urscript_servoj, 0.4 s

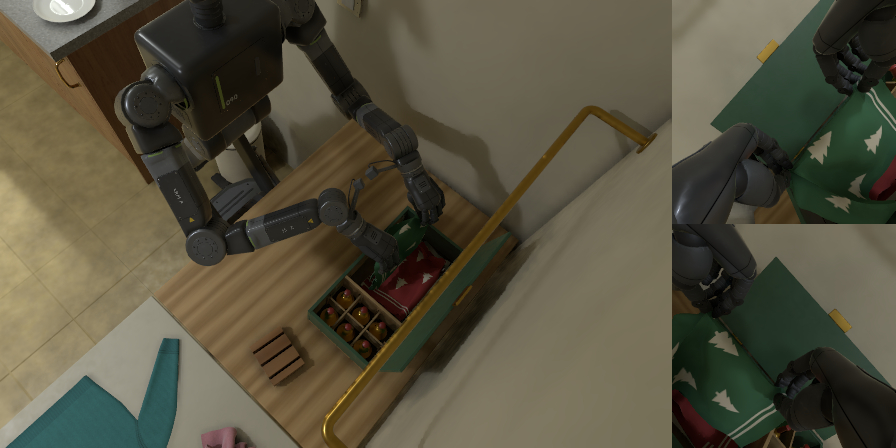R joints 46 16 -53 94 10 -68 38, 575 -22 974, 30 0 -95, 91 29 29, 0, tips 18 47 121, 24 60 125, 4 58 125, -13 54 122, -27 56 110. L joints 29 14 -21 100 14 -69 7, 576 138 974, 30 0 -95, -91 29 -28, 0, tips 13 -48 120, 20 -58 124, 4 -58 124, -13 -55 122, -28 -57 109. Torso joints 381. Base. Camera 692 -449 2052, -23 35 -91, 75 66 7
servoj([0.8058, 0.2865, -0.9317, 1.6377, 0.1777, -1.1942, 0.6689]) # right
rq_move(255) # right
set_thumb([0.018, 0.047, 0.121]) # right
set_index([0.024, 0.060, 0.125]) # right
set_middle([0.004, 0.058, 0.125]) # right
set_ring([-0.013, 0.054, 0.122]) # right
set_little([-0.027, 0.056, 0.110]) # right
servoj([0.5106, 0.2501, -0.3740, 1.7439, 0.2366, -1.1980, 0.1216]) # left
rq_move(255) # left
set_thumb([0.013, -0.048, 0.120]) # left
set_index([0.020, -0.058, 0.124]) # left
set_middle([0.004, -0.058, 0.124]) # left
set_ring([-0.013, -0.055, 0.122]) # left
set_little([-0.028, -0.057, 0.109]) # left
set_torso([0.381])
set_base([0.000, 0.000, 0.0000])

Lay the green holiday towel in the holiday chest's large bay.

servoj([0.7431, 0.3130, -0.9615, 1.6886, 0.1234, -1.1827, 0.7157]) # right
set_thumb([0.019, 0.070, 0.108]) # right
set_index([0.020, 0.041, 0.117]) # right
set_middle([0.005, 0.050, 0.121]) # right
set_ring([-0.013, 0.053, 0.122]) # right
servoj([0.4191, 0.2715, -0.3759, 1.8003, 0.2218, -1.1582, 0.1291]) # left
set_thumb([0.019, -0.069, 0.108]) # left
set_index([0.020, -0.042, 0.118]) # left
set_middle([0.005, -0.051, 0.121]) # left
set_ring([-0.013, -0.056, 0.122]) # left
